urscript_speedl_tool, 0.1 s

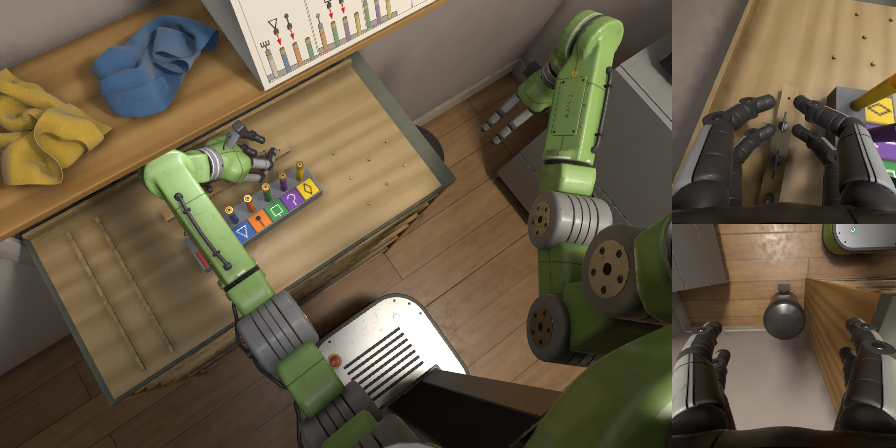R 467 819 484, 0 100 0, -83 0 -56, 126, tips 18 -74 147, 18 74 147, -18 74 147, -18 -74 147. L -90 835 386, 51 71 49, 70 -1 -72, 18, tips 18 17 147, 18 -17 146, -18 -17 146, -18 17 147. Base. Camera 894, 8 96 27, 100 -8 0

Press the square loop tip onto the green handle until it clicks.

speedl(in_tool([0.000, 0.000, 0.000, 0.00, 0.00, 0.00]), a=5) # right
rq_move(0) # right
set_thumb([0.000, 0.000, 0.000]) # right
set_index([0.000, 0.000, 0.000]) # right
set_middle([0.000, 0.000, 0.000]) # right
set_ring([0.000, 0.000, 0.000]) # right
speedl(in_tool([-0.002, 0.000, 0.034, 0.00, 0.00, 0.00]), a=5) # left
rq_move(218) # left
set_thumb([0.000, 0.000, 0.000]) # left
set_index([0.000, 0.000, 0.000]) # left
set_middle([0.000, 0.000, 0.000]) # left
set_ring([0.000, 0.000, 0.000]) # left
set_base([0.000, 0.000, 0.00])
